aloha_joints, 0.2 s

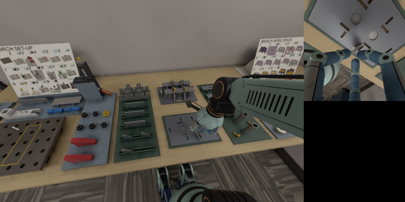R joints 12 -22 136 2 54 66, 230 -49 89, 1 -1 -100, 19 -98 1, 12, tips 0 -16 143, 10 8 143, -10 8 143. Torso joints 146. Base. Camera 60 199 536, 64 -9 -77, -14 -99 0
[0.210, -0.387, 2.382, 0.041, 0.941, 1.151, 0.09, 0.000, -0.016, 0.143, 0.010, 0.008, 0.143, -0.010, 0.008, 0.143, 0.146, 0.000, 0.000, 0.000]

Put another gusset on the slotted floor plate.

[0.088, -0.398, 2.368, 0.016, 0.968, 1.132, 0.18, 0.000, -0.022, 0.146, 0.018, 0.011, 0.146, -0.018, 0.011, 0.146, 0.146, 0.000, 0.000, 0.000]
